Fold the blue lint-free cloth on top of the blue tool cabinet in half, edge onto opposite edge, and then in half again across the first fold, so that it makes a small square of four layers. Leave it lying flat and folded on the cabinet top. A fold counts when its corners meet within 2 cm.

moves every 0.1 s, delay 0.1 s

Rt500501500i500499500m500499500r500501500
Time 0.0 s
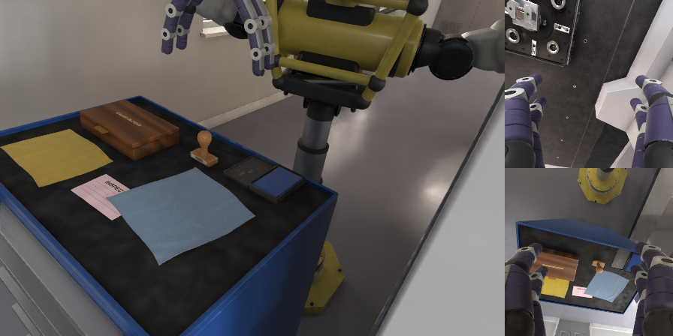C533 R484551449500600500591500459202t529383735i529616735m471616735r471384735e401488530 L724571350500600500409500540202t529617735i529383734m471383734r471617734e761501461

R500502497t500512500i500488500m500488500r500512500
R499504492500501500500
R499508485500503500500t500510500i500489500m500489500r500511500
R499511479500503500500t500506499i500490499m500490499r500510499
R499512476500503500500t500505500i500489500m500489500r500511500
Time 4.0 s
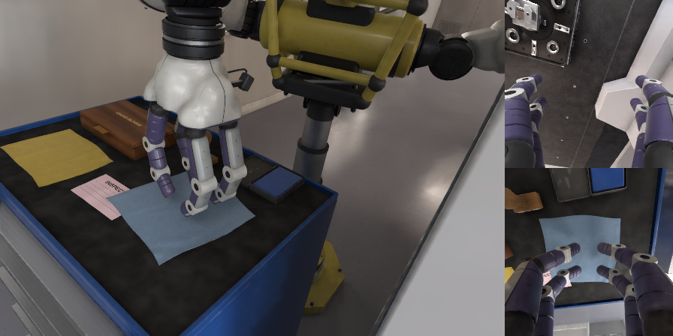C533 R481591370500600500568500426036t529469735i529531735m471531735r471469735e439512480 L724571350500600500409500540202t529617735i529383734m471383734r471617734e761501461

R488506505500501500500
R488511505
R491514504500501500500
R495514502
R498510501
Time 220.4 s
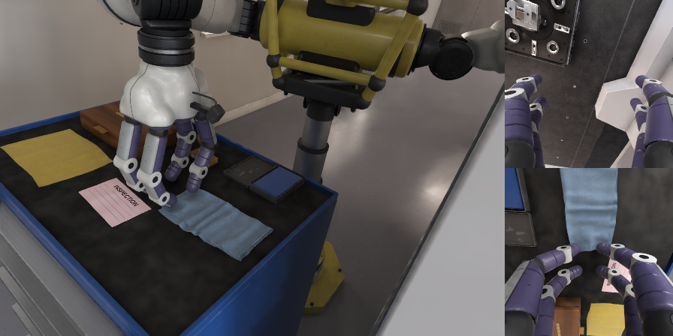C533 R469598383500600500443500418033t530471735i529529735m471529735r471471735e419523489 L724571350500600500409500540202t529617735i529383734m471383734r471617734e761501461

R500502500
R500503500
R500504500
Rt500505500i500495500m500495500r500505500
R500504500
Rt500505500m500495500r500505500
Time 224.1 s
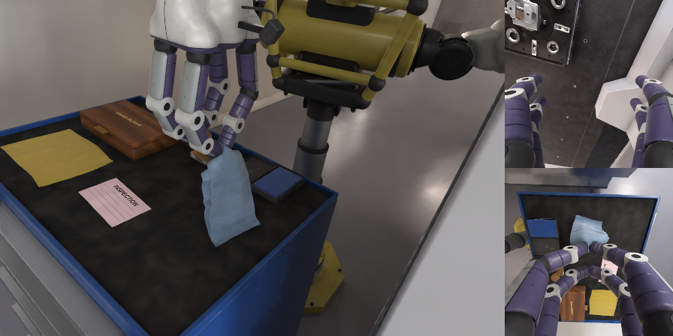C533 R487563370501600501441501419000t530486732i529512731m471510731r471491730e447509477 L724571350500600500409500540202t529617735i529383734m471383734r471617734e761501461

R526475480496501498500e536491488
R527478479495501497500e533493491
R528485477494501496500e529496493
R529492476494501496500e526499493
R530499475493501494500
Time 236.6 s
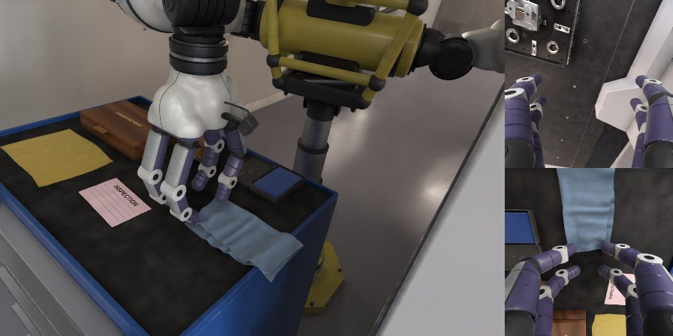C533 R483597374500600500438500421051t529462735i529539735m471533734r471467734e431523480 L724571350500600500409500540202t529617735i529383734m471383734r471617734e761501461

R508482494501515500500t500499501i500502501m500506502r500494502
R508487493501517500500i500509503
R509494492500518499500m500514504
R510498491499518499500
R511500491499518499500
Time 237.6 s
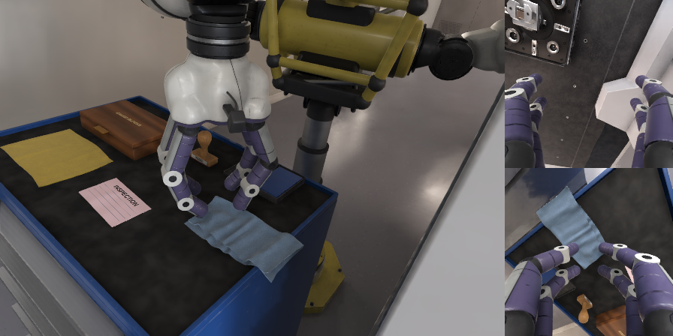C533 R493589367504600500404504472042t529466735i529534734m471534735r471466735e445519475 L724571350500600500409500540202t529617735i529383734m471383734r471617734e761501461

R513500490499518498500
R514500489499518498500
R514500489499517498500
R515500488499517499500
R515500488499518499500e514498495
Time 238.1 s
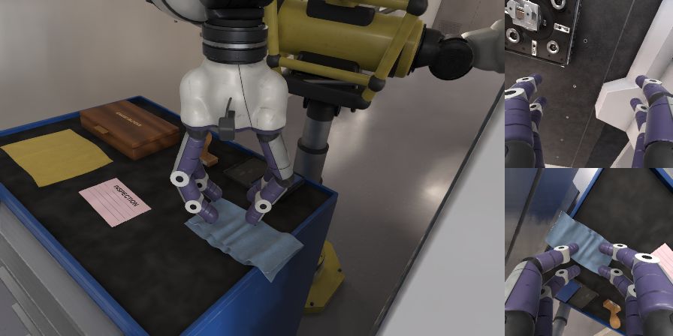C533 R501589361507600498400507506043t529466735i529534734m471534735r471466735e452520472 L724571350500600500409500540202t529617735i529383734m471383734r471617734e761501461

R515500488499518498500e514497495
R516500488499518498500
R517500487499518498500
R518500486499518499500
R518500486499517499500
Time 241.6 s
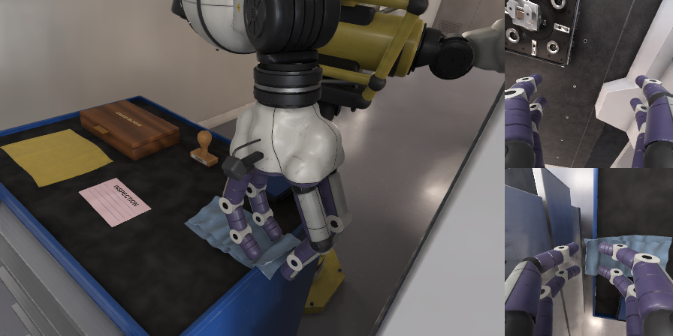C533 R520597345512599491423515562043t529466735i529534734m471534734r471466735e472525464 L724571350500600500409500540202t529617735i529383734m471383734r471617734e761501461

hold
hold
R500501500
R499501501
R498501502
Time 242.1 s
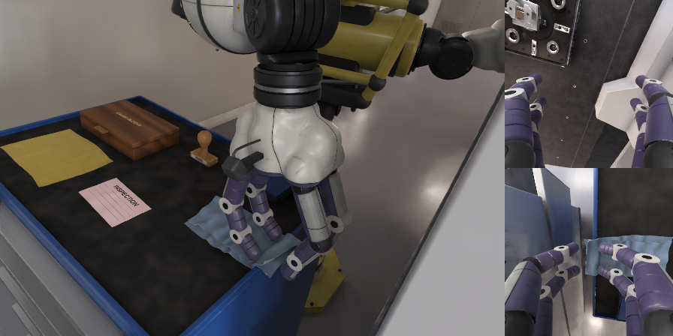C533 R520597346512599491423515562042t529466735i529534734m471534734r471466735e472525464 L724571350500600500409500540202t529617735i529383734m471383734r471617734e761501461

R497501502501500501500
R497501502502500502500
R498501502
R498498502501500501500
R498495501
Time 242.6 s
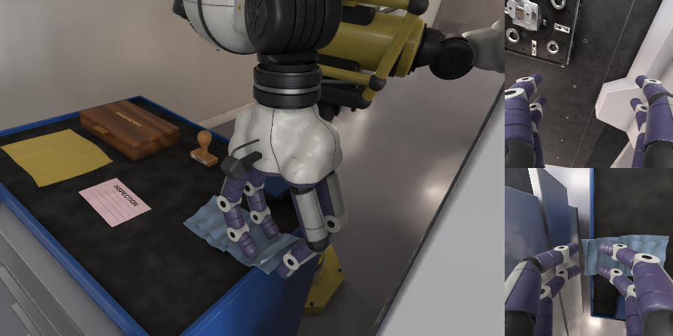C533 R519597347510599492423512562042t529466735i529534734m471534734r471466735e473525464 L724571350500600500409500540202t529617735i529383734m471383734r471617734e761501461

R502494498501500501500
R504495497501500502500
R505499496501500502500
R505503496501500502500
R503506497501500502500
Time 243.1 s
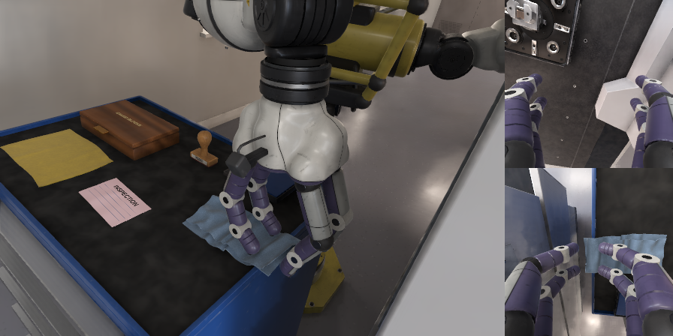C533 R520595346508599494422510562043t529466735i529534734m471534734r471466735e479525463 L724571350500600500409500540202t529617735i529383734m471383734r471617734e761501461

R502506499
R500504500
R500503500
hold
hold
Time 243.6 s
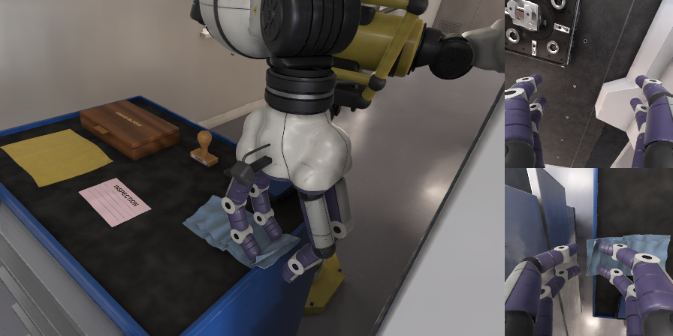C533 R521598345506600495422508562042t529466735i529534734m471534734r471466735e483527463 L724571350500600500409500540202t529617735i529383734m471383734r471617734e761501461

hold
hold
hold
hold
hold
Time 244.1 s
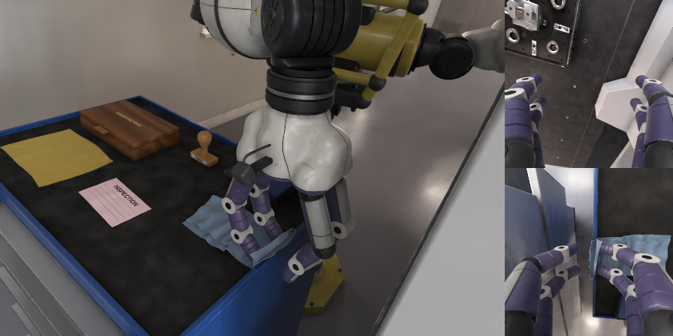C533 R521598345506600495422508562042t529466735i529534734m471534734r471466735e483527463 L724571350500600500409500540202t529617735i529383734m471383734r471617734e761501461

hold
hold
Rm500501501
Ri500501501
hold
hold
Ri500501500
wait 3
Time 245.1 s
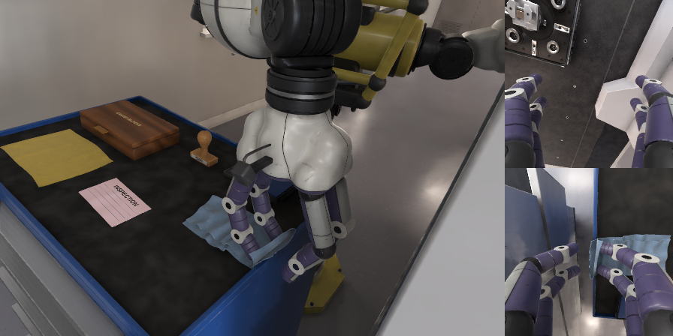C533 R521598345506600495422508562043t529466735i529534735m471534735r471466735e484527463 L724571350500600500409500540202t529617735i529383734m471383734r471617734e761501461

Rm500502500
Rt500501500i500498500m500498500r500502500
R499501500499500499500t500505499i500492498m500492498r500508498
R498501501498500498500t500501500i500499500m500499500r500501500
R496500502498500497500t500509497i500488496m500488496r500512496
R496499503498500496500t500504501i500497501m500497501r500503501
R497500503497500496500t500503501m500498501
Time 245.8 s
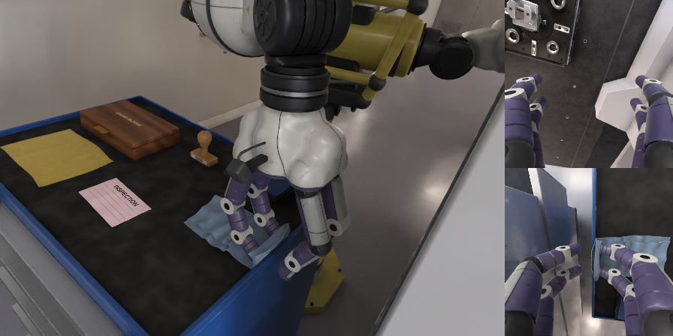C533 R520598346508599493423511562029t529472733i529527733m471526733r471473733e478526463 L724571350500600500409500541202t529617735i529383734m471383734r471617734e761501461

R497500502497500496500t500501501i500500502m500500502r500500502
R496499503497500495500t500503499i500497499m500497499r500503499
R496499503496500494500t500501500i500499500m500500501r500501500e468498509
R495499503496500494500t500503499i500496499m500496499r500505499e467499512
R496499503496500493500t500509497i500487496m500488496r500513496e468501512
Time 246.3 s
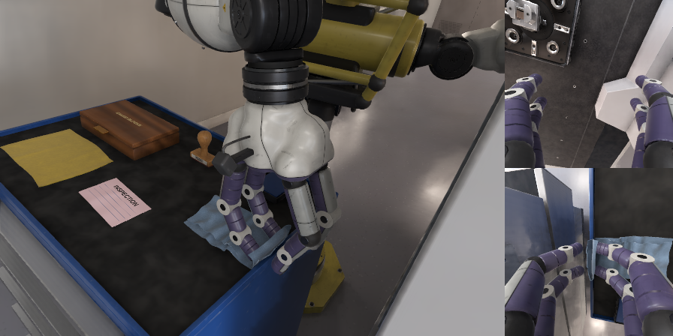C533 R518598347515598486424521561024t529475734i529524734m471524734r471475734e462525467 L724571350500600500409500541202t529617735i529383734m471383734r471617734e761501461

R496499503496500493500t500504501i500497501m500497501r500503501
R496499503496500493500i500499502m500499502r500502502
R496499504495499493500t500500502i500501503m500501503r500499503
R496500504496499494500t500504500i500497501m500497501r500504501
R496500503496500494500t500506500i500495500m500495500r500506500
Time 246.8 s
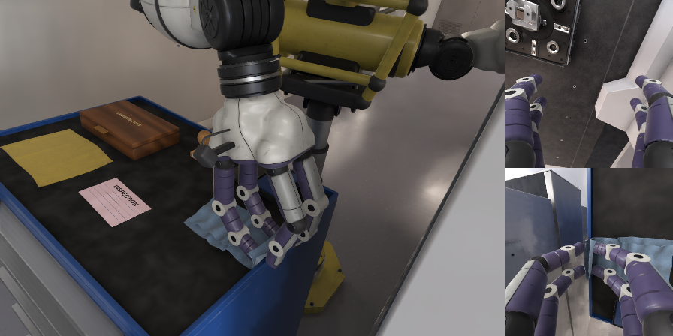C533 R517597348525594478426533559014t529480735i529519735m471519735r471481735e446525472 L724571350499600500409500540202t529617735i529383734m471383734r471617734e761501461

R497500502497500494500t500505500i500495500m500495500r500506500
R497500503498500496500t500505500i500495500m500495500r500506500
R498500502499500497500t500505500i500495500m500495500r500506500
Rt500505500i500494500m500494500r500506500
Rt500506500i500494499m500493499r500508499
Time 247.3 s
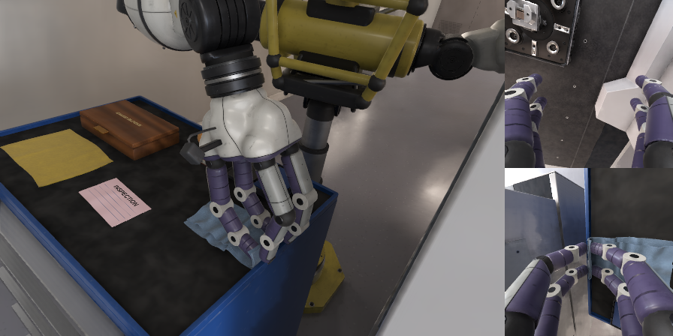C533 R516597349532591474429541558001t529487735i529513735m471514736r471488736e437528476 L724571350500600500409500540202t529617735i529383734m471383734r471617734e761501461

Rt500503499i500497499m500497499r500504498
Rt500512494i500483492m500482492r500519491
Rt500522490i500469485m500468485r500532484
Rt500529485i500459478m500459478r500542477
Ri500460479
Rt500528486
hold
R500497500
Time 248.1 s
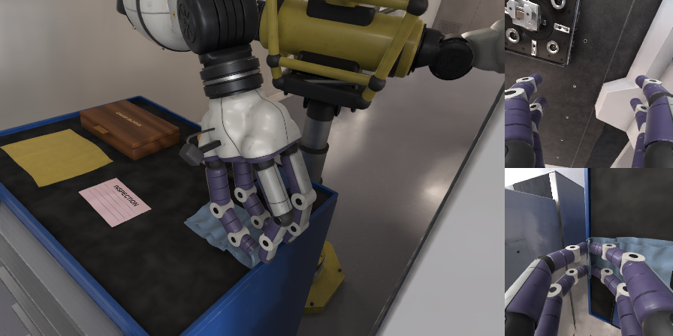C533 R516597349532591474429541558000t529488735i529513735m471513736r471488736e437528476 L724571350500600500409500540202t529617735i529383734m471383734r471617734e761501461

R500493500
R500489500500499501500
R500486500
R499482501501500501500
R497479503502499501500
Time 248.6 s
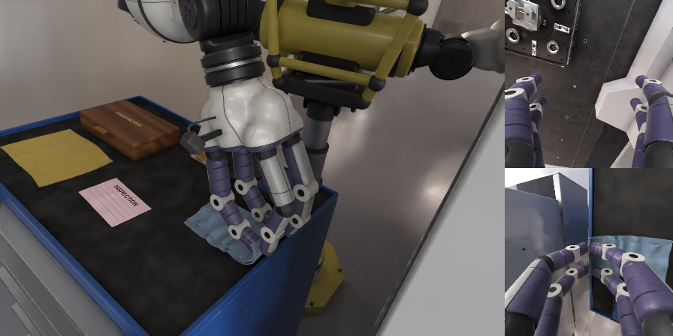C533 R516592349531591475428540557000t530488735i529513735m471513736r471488736e437527476 L724571350500600500409500540202t529617735i529383734m471383734r471617734e761501461

R494480505502499502500
R491482507502499502500e502485503
R489483509502498502500
R488483510501498502500
R486488511502498502500
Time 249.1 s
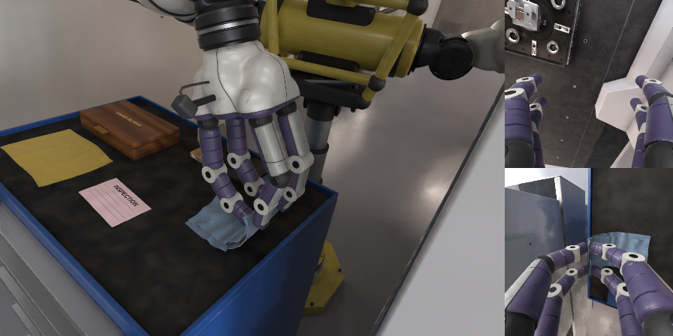C533 R511582353529593478426537556000t530488735i529513735m471513736r471488736e438520477 L724571350500600500409500540202t529617735i529383734m471383734r471617734e761501461

R484491512502498502500
R483496513501498500500
R483499514499498499500
R485502512499498498500
R489502509
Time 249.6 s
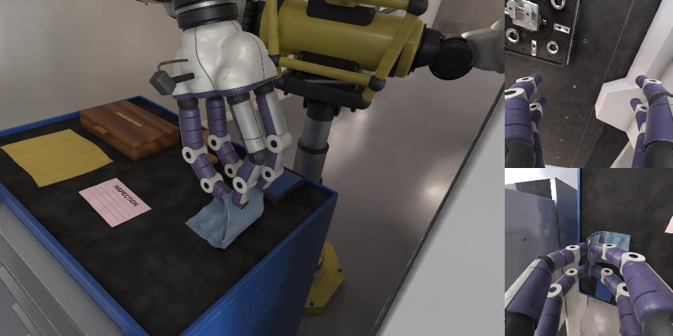C533 R503578359529593478424536553000t530488735i529513735m471513736r471488736e430518483 L724571350499600500409500541202t529617735i529383734m471383734r471617734e761501461

R495501504
R498500501
hold
hold
hold
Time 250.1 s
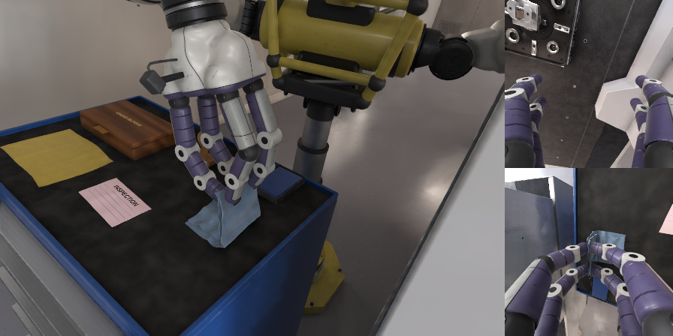C533 R500579361530593479424537553000t530488735i529513735m471513736r471488736e426520485 L724571350500600500409500540202t529617735i529383734m471383734r471617734e761501461

hold
R496502503499499499500e493500505
R492505506498499498500e485503510
R487508509498499496500e477509516
R486512511497499495500
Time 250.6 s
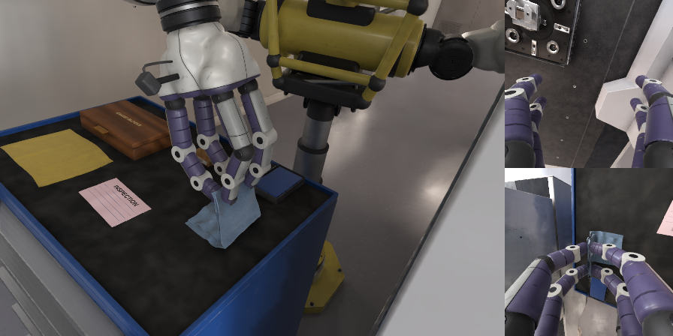C533 R499580362532592477424539552000t530488735i529513735m471513736r471488736e424520487 L724571350500600500409500540202t529617735i529383734m471383734r471617734e761501461

R485515511496498494500
R486516511496498494500
R486517510497499493500
R488519509497499493500
R491518507497499495500
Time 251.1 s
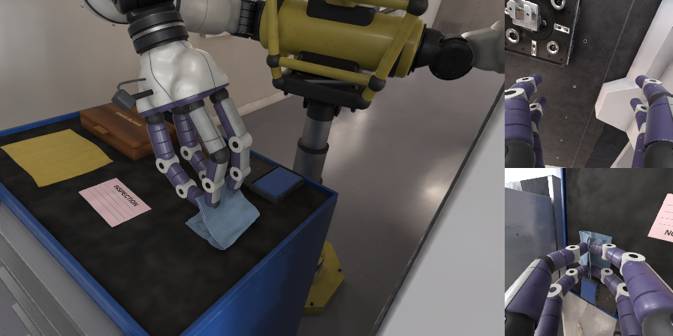C533 R491588368541587472427550547000t530488735i529513735m471513736r471488736e409529496 L724571350499600500409500540202t529617735i529383734m471383734r471617734e761501461

R493516505498499496500
R496511504499499497500
R497509503500500498500
R499504501500500498500
hold
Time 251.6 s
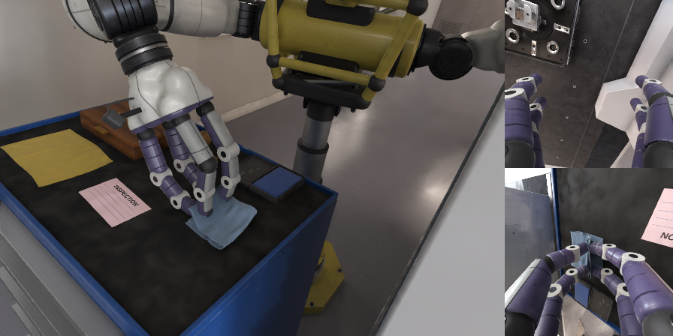C533 R489594370546583470430555545000t530488735i529513735m471513736r471488736e401537502 L724571350500600500409500540202t529617735i529383734m471383734r471617734e761501461

hold
hold
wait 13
R499499501t500527486i500461479m500460479r500541478
R498498502t500520490i500470485m500469485r500531484
R495497504t500499496i500496495m500495494r500504494
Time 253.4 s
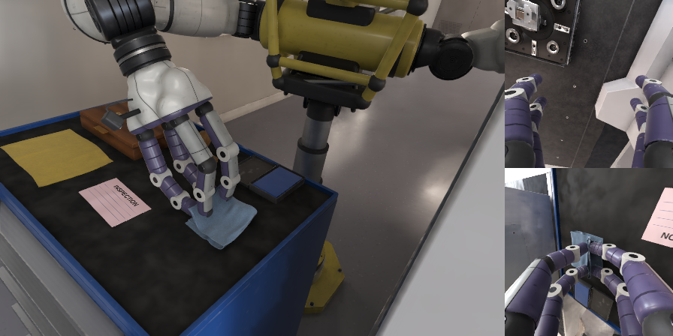C533 R489594370547583470430556545000t530488735i529513735m471513736r471488736e401538502 L724571350500600500409500540202t529617735i529383734m471383734r471617734e761501461

R492495506500500501500t500498499i500501499m500501498r500498498e495493508
R490490508501500503500t500484500i500516500m500515499r500484499
R490485509504500505500t500490501i500511501m500510501r500489500
R495482505507500510500t500482500i500520500m500519500r500480500
R502482499510500514500t500491500i500511500m500511500r500489500
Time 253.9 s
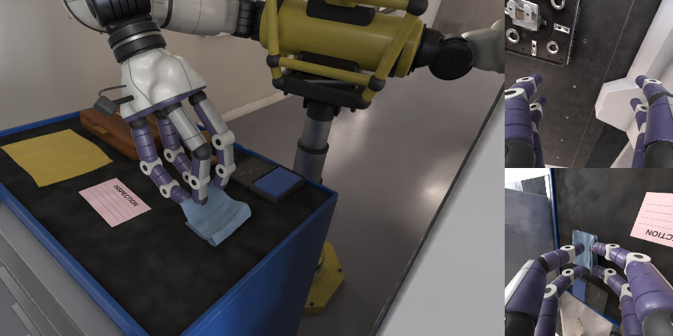C533 R484590373544585471428553546021t530476735i529522735m471522734r471478734e400533504 L724571350500600500409500540202t529617735i529383734m471383734r471617734e761501461

R512485492512500516500i500508500m500508500
R517490488512500517500
R513495490507500512500
R505498496502500506500
hold
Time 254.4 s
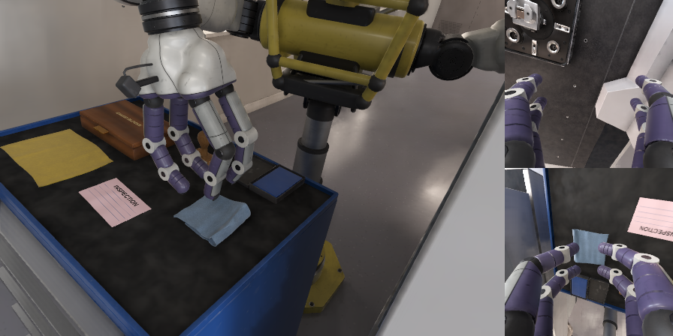C533 R488584371523596486419527552041t530467735i529533734m471533734r471467734e420519489 L724571349500600500409500540202t529617735i529383734m471383734r471617734e760501461

hold
R501501500
hold
hold
R501500500
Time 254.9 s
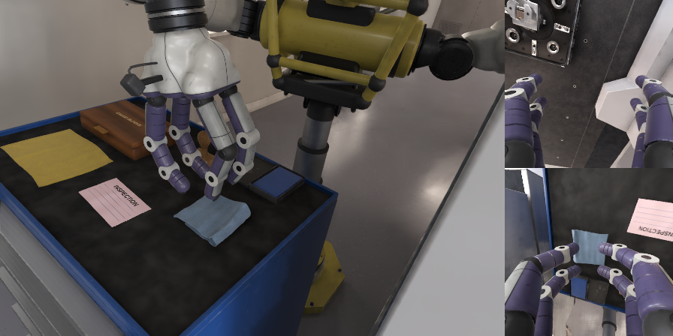C533 R488584371521597486419526552041t530467735i529533734m471533734r471467734e421518489 L724571350500600500409500540202t529617735i529383734m471383734r471617734e761501461

R501501499
hold
hold
hold
R510507493500501500500t500505500i500495500m500496500r500504500e508500493
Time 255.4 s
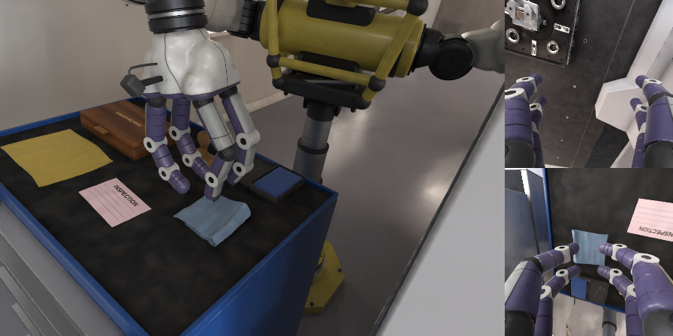C533 R488584371521597486419526552041t530467735i529533734m471533734r471467734e421519489 L724571350500600500409500540202t529617735i529383734m471383734r471617734e761501461

R519515486500502500500e516503486
R523521483501502500500t500505500m500496500r500504500e519507484
R521522485500502500500t500504500i500495500m500496500r500504500
R516516488m500496500r500504500
R511511492t500503499i500496499m500497499r500503499
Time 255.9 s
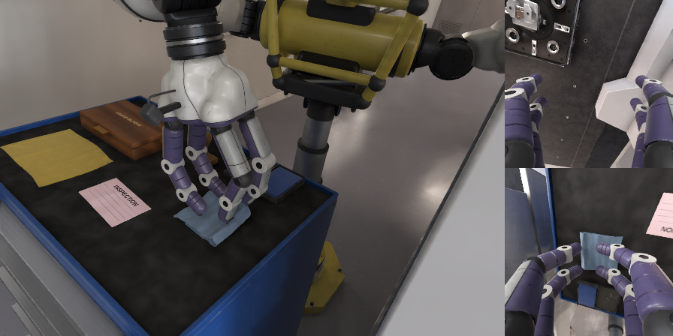C533 R496592365522597487420525555030t530473735i529528734m471529734r471471734e429521483 L724571350500600500409500540202t529617735i529383734m471383734r471617734e761501461

R507506494t500509497i500488496m500488496r500513496 L500500500
R506504495t500503499i500496499m500497499r500503499
R506501496t500506498i500491497m500491497r500509497
R505500496t500495502i500506503m500505503r500495503
R504500496i500506502
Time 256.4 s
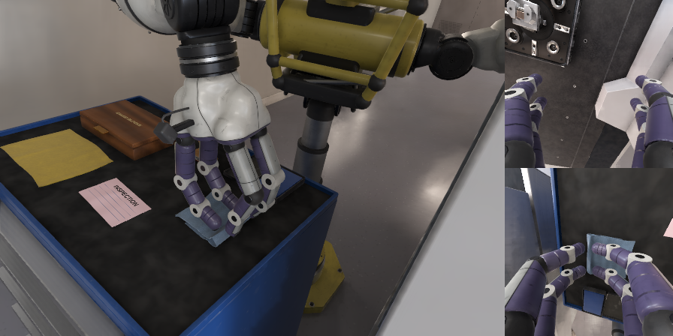C533 R501596361521597486420526555014t530480733i529519732m471520732r471480732e432523480 L724571350500600500409500540202t529617735i529383734m471383734r471617734e761501461

R504500496
R505500496
R505500496r500499500
R505500496
R504500497
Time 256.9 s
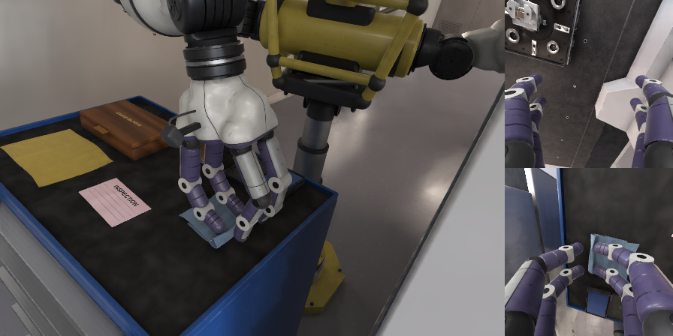C533 R503596359521597486420526555024t530475735i529525734m471524735r471476735e435524478 L724571350500600500409500540202t529617735i529383734m471383734r471617734e761501461

R504500497
R504500496
R505500496
R504500497
hold
